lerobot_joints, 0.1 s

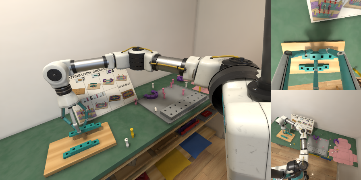R joints 109 12 -93 61 -82 93 25, 664 40 864, -2 0 -100, -91 -41 2, 29, tips 0 -20 198, 16 8 198, -21 12 199. Torso joints 205. Base. Camera 159 288 1271, 48 -76 -44, -87 -49 -11
{"j1.pos": 108.6, "j2.pos": 11.5, "j3.pos": -93.3, "j4.pos": 60.8, "j5.pos": -82.4, "j6.pos": 92.9, "j7.pos": 25.2, "grip.pos": 17, "thumb_x.pos": 0.0, "thumb_y.pos": -20.0, "thumb_z.pos": 197.7, "index_x.pos": 16.4, "index_y.pos": 8.3, "index_z.pos": 197.7, "middle_x.pos": -21.1, "middle_y.pos": 11.9, "middle_z.pos": 199.4, "t1.pos": 205.4, "forward.pos": 0.0, "left.pos": 0.0, "turn_left.pos": 0.0}

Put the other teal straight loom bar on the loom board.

{"j1.pos": 107.2, "j2.pos": 7.4, "j3.pos": -93.7, "j4.pos": 55.1, "j5.pos": -83.6, "j6.pos": 91.0, "j7.pos": 23.2, "grip.pos": 8, "thumb_x.pos": 0.0, "thumb_y.pos": -15.3, "thumb_z.pos": 196.4, "index_x.pos": 10.4, "index_y.pos": 6.3, "index_z.pos": 195.7, "middle_x.pos": -8.1, "middle_y.pos": 4.9, "middle_z.pos": 195.4, "t1.pos": 205.4, "forward.pos": -0.1, "left.pos": -0.2, "turn_left.pos": 0.0}
